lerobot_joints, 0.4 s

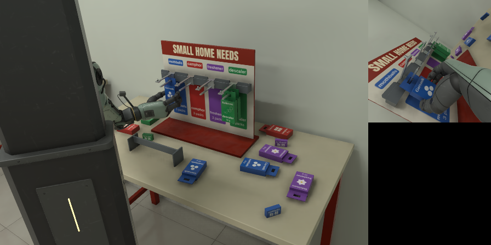R joints 15 17 27 70 77 53, 509 -347 930, 70 -71 10, -71 -71 -2, 52, tips 20 19 149, 31 90 150, 8 90 150, -13 52 68. Torso joints 819. Base. Camera -857 -204 1522, 87 -12 -47, -18 -98 -9
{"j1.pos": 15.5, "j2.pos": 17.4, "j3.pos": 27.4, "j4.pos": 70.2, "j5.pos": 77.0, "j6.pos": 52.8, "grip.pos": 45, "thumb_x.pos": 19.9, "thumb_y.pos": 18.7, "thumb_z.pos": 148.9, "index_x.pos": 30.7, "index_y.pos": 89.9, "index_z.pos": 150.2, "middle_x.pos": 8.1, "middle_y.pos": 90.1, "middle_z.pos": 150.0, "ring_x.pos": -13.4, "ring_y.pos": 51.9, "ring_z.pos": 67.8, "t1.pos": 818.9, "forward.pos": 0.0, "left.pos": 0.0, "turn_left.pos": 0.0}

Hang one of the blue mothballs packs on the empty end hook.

{"j1.pos": 15.8, "j2.pos": 20.1, "j3.pos": 21.9, "j4.pos": 69.6, "j5.pos": 77.8, "j6.pos": 55.5, "grip.pos": 33, "thumb_x.pos": 21.8, "thumb_y.pos": 34.7, "thumb_z.pos": 146.9, "index_x.pos": 30.5, "index_y.pos": 82.0, "index_z.pos": 149.2, "middle_x.pos": 7.9, "middle_y.pos": 82.3, "middle_z.pos": 148.6, "ring_x.pos": -13.4, "ring_y.pos": 51.2, "ring_z.pos": 68.1, "t1.pos": 817.6, "forward.pos": 0.0, "left.pos": 0.0, "turn_left.pos": 0.0}
